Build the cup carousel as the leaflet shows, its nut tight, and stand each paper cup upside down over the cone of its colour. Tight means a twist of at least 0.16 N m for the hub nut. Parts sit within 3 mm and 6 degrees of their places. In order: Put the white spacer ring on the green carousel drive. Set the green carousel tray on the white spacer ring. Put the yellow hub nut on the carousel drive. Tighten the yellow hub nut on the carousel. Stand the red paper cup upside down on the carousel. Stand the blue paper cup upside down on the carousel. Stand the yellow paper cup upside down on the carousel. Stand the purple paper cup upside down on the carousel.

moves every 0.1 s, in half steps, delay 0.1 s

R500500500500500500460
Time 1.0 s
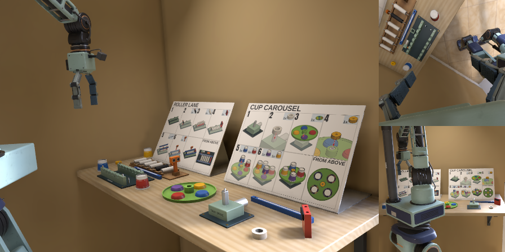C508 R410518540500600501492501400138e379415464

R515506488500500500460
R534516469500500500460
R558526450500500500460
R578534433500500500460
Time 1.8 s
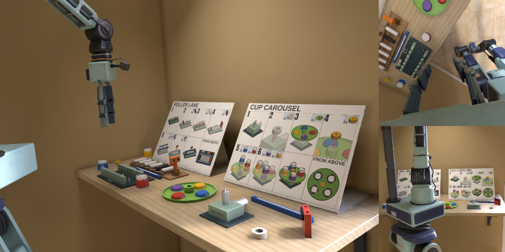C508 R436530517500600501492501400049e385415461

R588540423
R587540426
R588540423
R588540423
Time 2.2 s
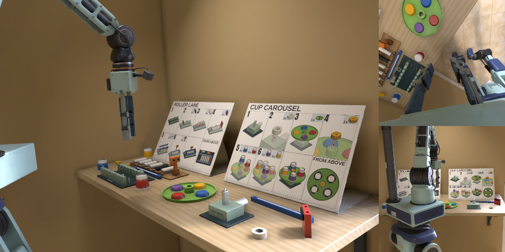C508 R455539499499600501492501400048e396418460

R590540423
R590542423
R590540423
R588540423
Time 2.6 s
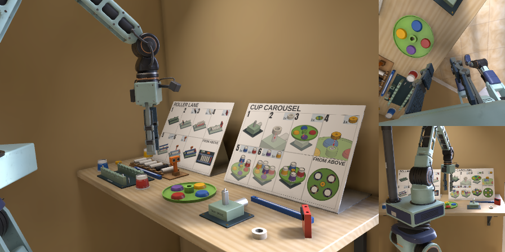C508 R475548482500600500492500400048e410425458

R587540426
R589540425
R591540425
R590542423
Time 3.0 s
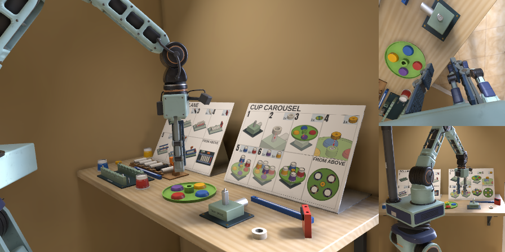C508 R495557465499600500492500400048e425435453

R589542425
R589540425
R591540425500500498500
R591542425
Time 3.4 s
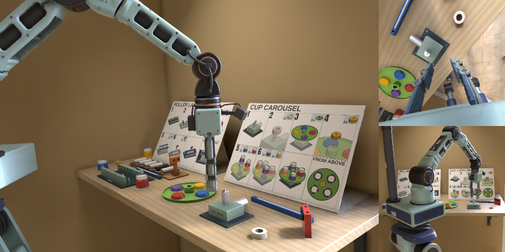C508 R514565448499600500492500400048e440450446

R585540428
R576534437
R563528447
R544520464
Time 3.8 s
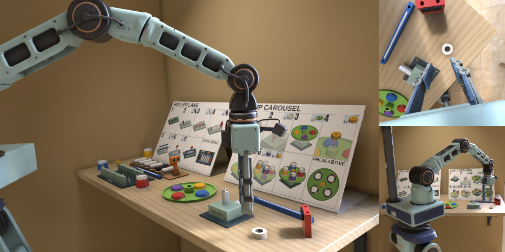C508 R530573433499600500492500400048e450470438

R526510482
hold
R502500500
hold
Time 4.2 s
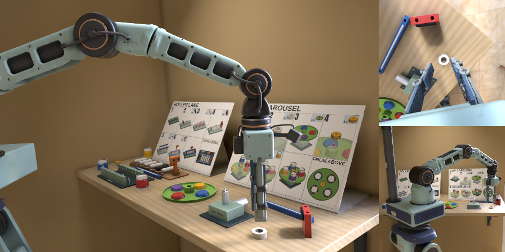C508 R533575431500600500492500400048e451475437

hold
R500510500
R499526496
R499538492
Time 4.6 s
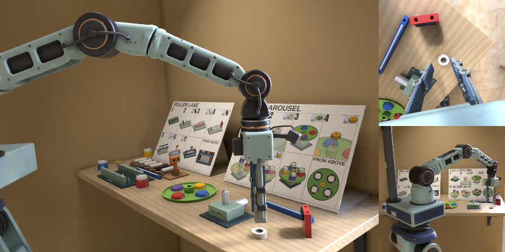C508 R533577430500600500492500400048e452476437

R499540492
R500534498
R498530500
R498518500
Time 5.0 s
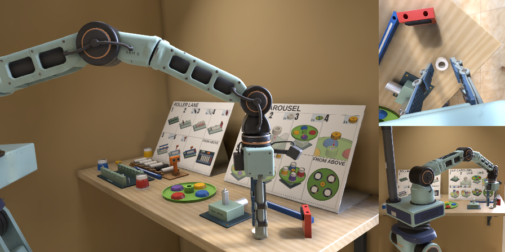C508 R533585429500600500492500400048e453480436

R500508500
hold
R500500500500500500478
hold
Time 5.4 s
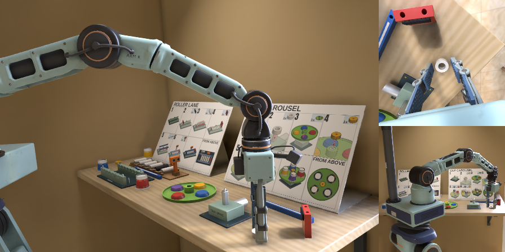C508 R533586429500600500492500400047e453481436

R500500500
hold
hold
hold
R500472500
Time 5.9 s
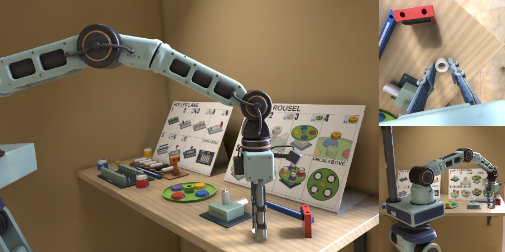C508 R533586429500600500492500400033e453481436

R501440504500496500490
R494418517500482500500
R486416534500464500500
R481420551500448500500
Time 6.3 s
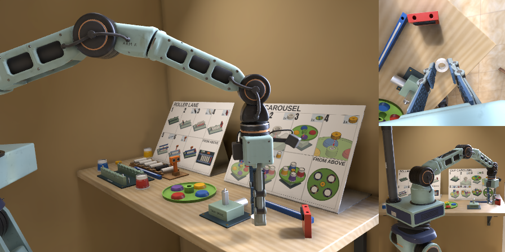C508 R532573432501600500502500400033e449469438

R476432562500438502500
R473454570500434502500
R470476577500432502500
R468494579500436502500
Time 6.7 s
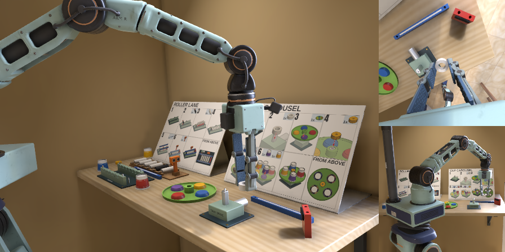C508 R527560446501600500548500412032e444458442

R470502577500442500500
R476506564500456500500
R484504545502470502500
R493502519502484502500
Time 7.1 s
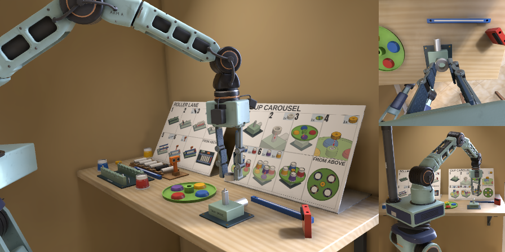C508 R521560461500600500578499437032e442455446

hold
R500500502
hold
hold
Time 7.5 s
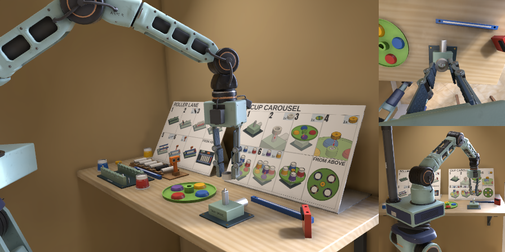C508 R521561463500600500581500441032e443455446

hold
R491516491
R482530484
R484534484
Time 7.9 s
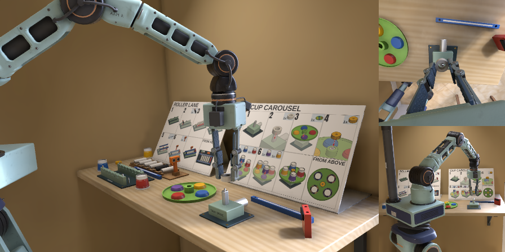C508 R519564461500600500580500441032e442454445

R493528491
R497524496
R498518500
R500508500
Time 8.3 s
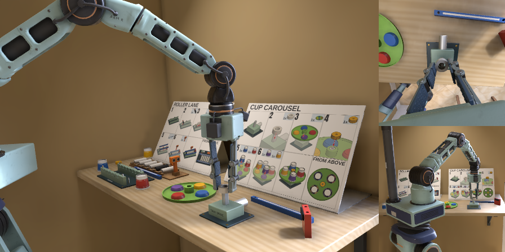C508 R518569460500600500580501441032e443456445

R500502500498500498500
hold
hold
R500518500
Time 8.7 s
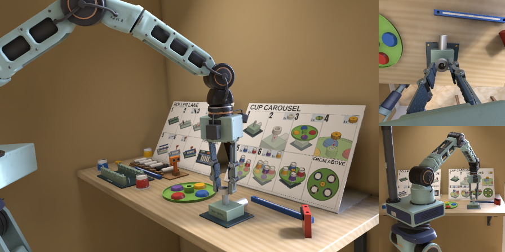C508 R518570460500600499580499441032e443456445

R500538500
R500540500
R500528500502500500515
R500514500
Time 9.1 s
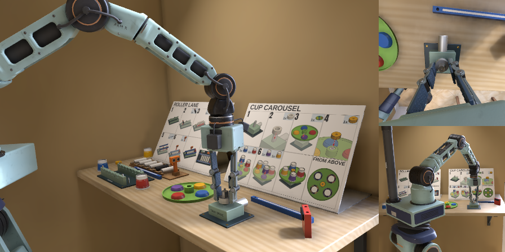C508 R518577460500600500580500441033e445460445

hold
hold
hold
hold
R500470500
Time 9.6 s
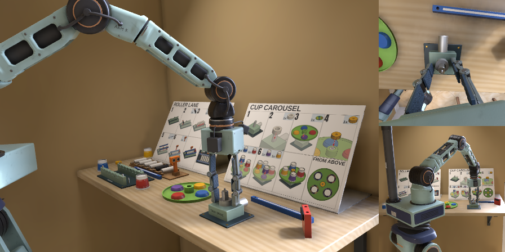C508 R518578460500600500580500441048e446460445

R498442502500504500496
R490438517500520500500
R483456537500540500500
R477474552498556500500
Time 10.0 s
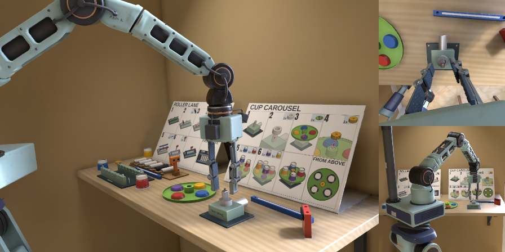C508 R516567463501600501573500432044e441453448

R471488556498564502500
R470496559500568502500
R472496558500568500500
R470496561500568500500
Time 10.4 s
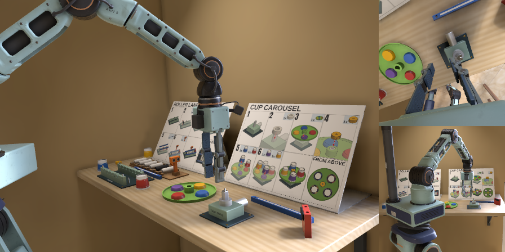C508 R510564475500600500533500405044e437449458

R470494563500570500500
R470496563498570502500
R470498563498568502500
R468504563500570500500
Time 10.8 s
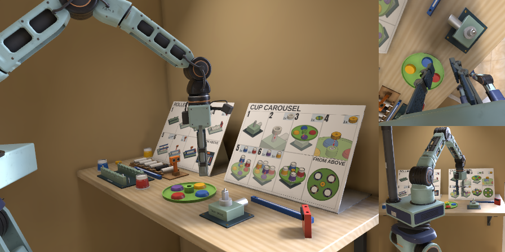C508 R504563489500600500480500402044e432447470

R470508559500568500500
R473514556500568500500
R475520554500570500500
R476524548500570500500
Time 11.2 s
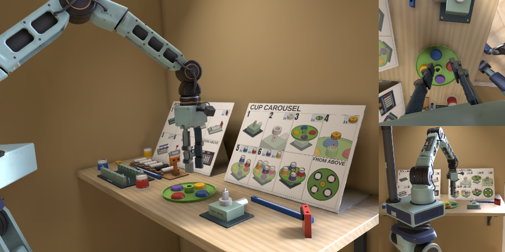C508 R498566502500600500434500425044e428448480

R481526539500564500500
R486526530500552500500
R489522522500536500500
R493512511500520498500
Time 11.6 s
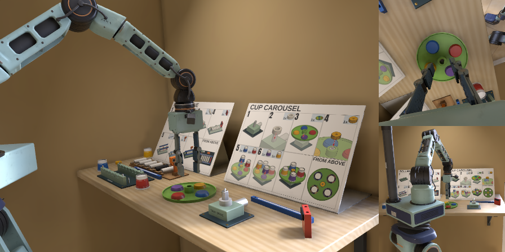C508 R494571511500600500408500461044e426451488

hold
hold
R500518500500498502500
R500538500
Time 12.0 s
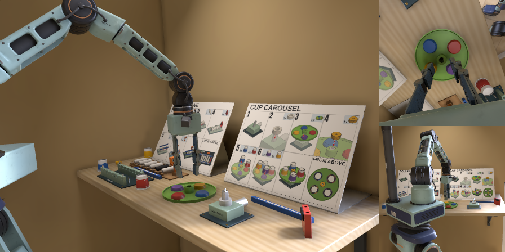C508 R494572511501600500406501466044e426452489

R502546500
R502542500500498500500
R500534498
R500528498
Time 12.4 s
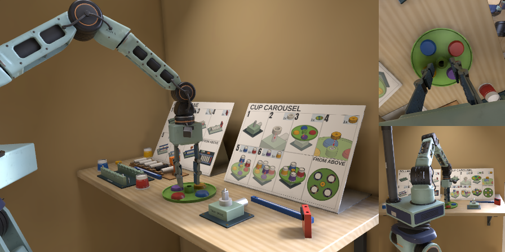C508 R494582511499600500407499464044e429458490

R500516500
R500504500
R500504500500500500478
hold
